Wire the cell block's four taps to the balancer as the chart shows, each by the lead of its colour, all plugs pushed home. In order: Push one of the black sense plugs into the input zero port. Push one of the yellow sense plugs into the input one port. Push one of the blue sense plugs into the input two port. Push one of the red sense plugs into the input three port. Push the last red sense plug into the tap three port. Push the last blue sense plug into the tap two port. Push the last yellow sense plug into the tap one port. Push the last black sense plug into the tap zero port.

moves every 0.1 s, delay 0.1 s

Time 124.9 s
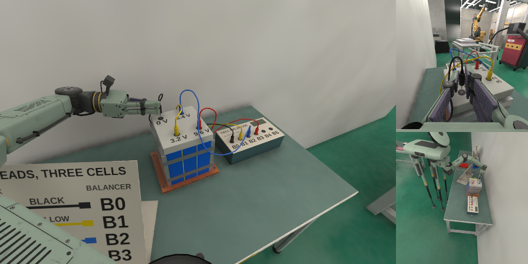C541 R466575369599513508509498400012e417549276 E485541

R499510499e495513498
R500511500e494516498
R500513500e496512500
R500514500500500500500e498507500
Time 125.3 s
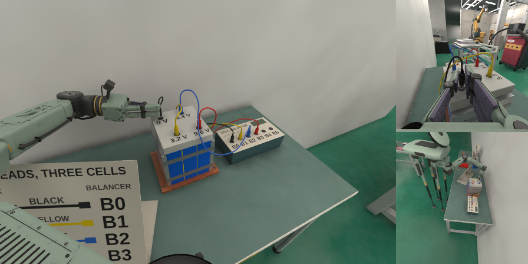C541 R466578369599511508509498400012e415554276 E485541

R501513500e499505501
R501512500
R501509500
hold
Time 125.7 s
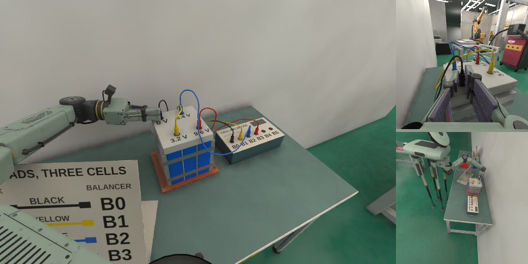C541 R466581369599509509509498400012e414556276 E485541

hold
hold
R501503500
R501499500
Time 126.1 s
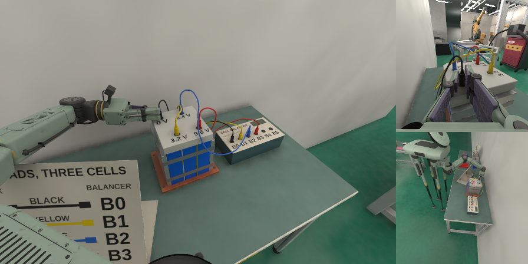C541 R466581369599509509509499400012e414556276 E485541

R501498500
hold
hold
hold
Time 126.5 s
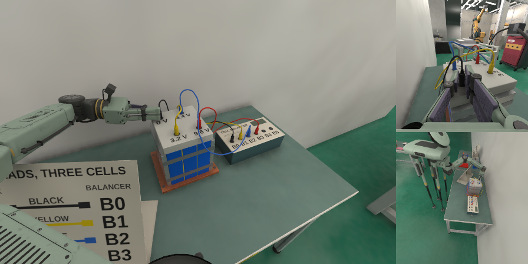C541 R466580369599512509509498400012e414555276 E485541

R501498500500500500514
hold
hold
hold
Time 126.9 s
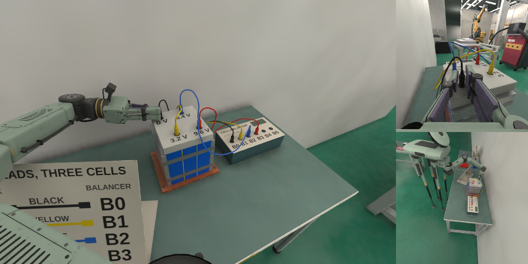C541 R466580369599512508509498400018e415555276 E485541

R499501500
hold
R496498500
R490495499500499502500
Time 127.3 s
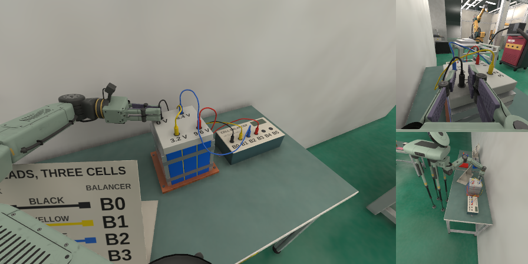C541 R466580369599512508509498400026e415555276 E485541

R484490499499497505500
R479485498498495508500e499490488
R476481498498493512500e498491484
R475479498498492514500e499489483
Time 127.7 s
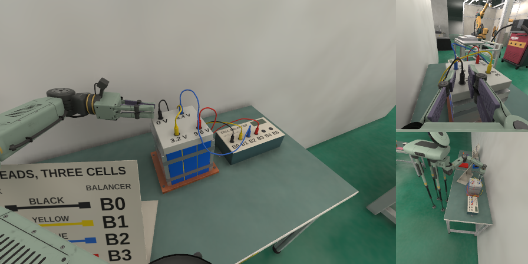C541 R460576368598518512513497401026e415552273 E485541

R478479499497492514500e502485485
R479478499497492514500e503484488
R481479499497492514500e505483488
R483481499497491514500e506482489
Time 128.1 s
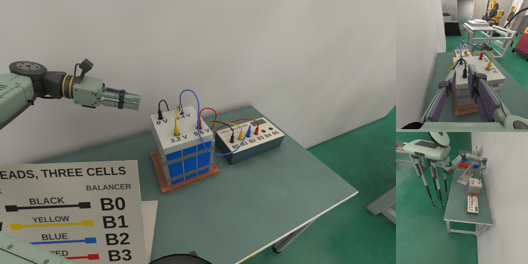C541 R450567368590538522525497403026e415546266 E485541

R486483500497492513500e506484491
R489486500498494511500e504490494
R493491500499496507500e502495497
R497496500e501498498
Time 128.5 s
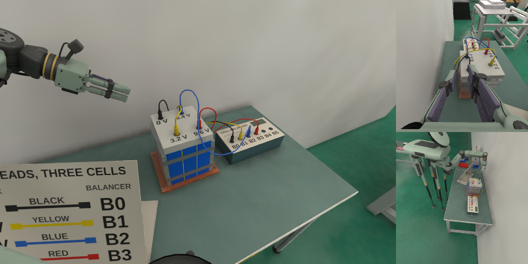C541 R444560368578555530536499407026e417540263 E485541

R499499500500500501500
hold
hold
hold
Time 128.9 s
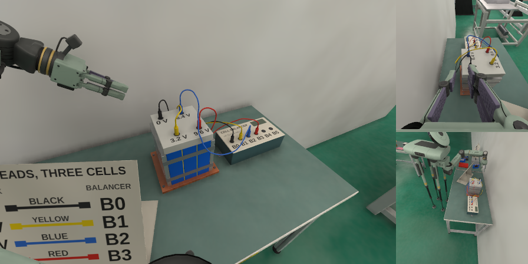C541 R443559368576558531537500407026e417539262 E485541

hold
hold
hold
hold
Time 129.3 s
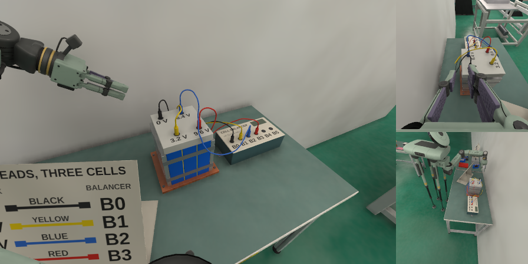C541 R443559368576557530537500407026e417539262 E485541

hold
hold
hold
hold
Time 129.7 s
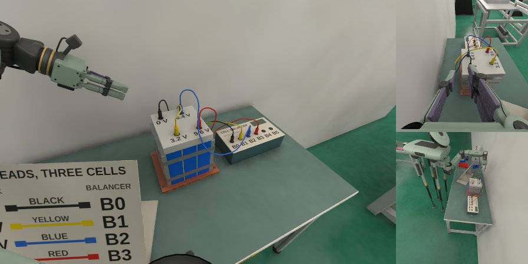C541 R443559368576557530537500407026e417539262 E485541

done
